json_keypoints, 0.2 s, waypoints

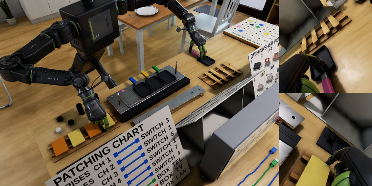R 468 -374 26, 0 0 -100, 96 -28 0, 50, tips 15 2 125, 16 90 126, 6 45 63, -10 43 56, -22 42 51. L 536 392 17, 7 -2 -100, -97 24 -7, 88, tips 15 5 124, 24 -98 125, 6 -99 125, -10 -40 66, -21 -39 59. Base. Camera 980 -653 767, -48 51 -71, 76 65 -5
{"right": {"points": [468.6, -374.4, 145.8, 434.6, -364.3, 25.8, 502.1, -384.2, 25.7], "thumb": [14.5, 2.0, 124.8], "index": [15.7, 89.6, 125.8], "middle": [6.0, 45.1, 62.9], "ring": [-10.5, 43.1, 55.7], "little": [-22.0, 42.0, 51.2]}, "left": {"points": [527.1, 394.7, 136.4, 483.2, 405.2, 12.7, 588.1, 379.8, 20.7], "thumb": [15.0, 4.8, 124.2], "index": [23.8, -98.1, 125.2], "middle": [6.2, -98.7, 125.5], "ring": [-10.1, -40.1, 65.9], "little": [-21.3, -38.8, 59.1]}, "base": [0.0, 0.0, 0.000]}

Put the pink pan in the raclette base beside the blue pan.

{"right": {"points": [468.8, -374.3, 145.6, 442.1, -366.4, 25.6, 495.0, -381.9, 25.5], "thumb": [14.9, 17.8, 125.0], "index": [16.1, 73.7, 125.7], "middle": [6.0, 44.4, 62.6], "ring": [-10.7, 43.5, 55.4], "little": [-21.3, 41.1, 51.9]}, "left": {"points": [526.7, 394.8, 135.3, 485.4, 404.7, 11.8, 585.1, 380.5, 19.4], "thumb": [15.0, -1.4, 124.3], "index": [23.8, -91.7, 125.1], "middle": [6.1, -93.1, 125.5], "ring": [-10.2, -40.7, 65.2], "little": [-21.0, -38.9, 59.2]}, "base": [0.0, -0.2, 0.000]}
